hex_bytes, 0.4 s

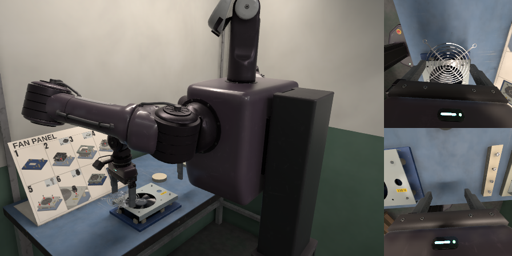R -4 528 1101, 0 100 0, 64 0 77, 78. L -223 526 898, 0 100 -1, -68 0 74, 107. Base. Camera 622, 1 29 96, 100 -3 0

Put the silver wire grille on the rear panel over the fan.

7EF84C7FF8078008004A74D47F88D08017FB6761F4800800800
